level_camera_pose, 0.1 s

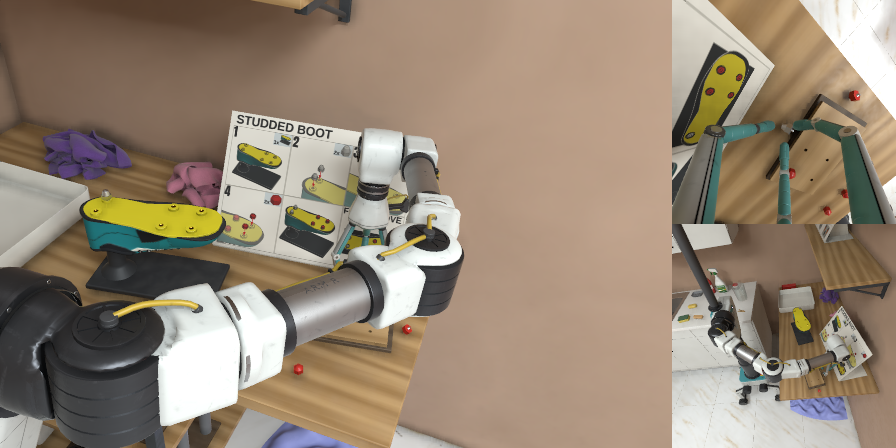R 114 801 884, -2 99 -12, -13 -12 -98, 33, tips 0 -23 199, 20 11 199, -20 12 199. Camera 840, 5 60 80, 100 -8 0
R528700471498599488487488402033t500500500i500500500m500500500

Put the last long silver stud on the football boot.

R529701471498599488486488402033
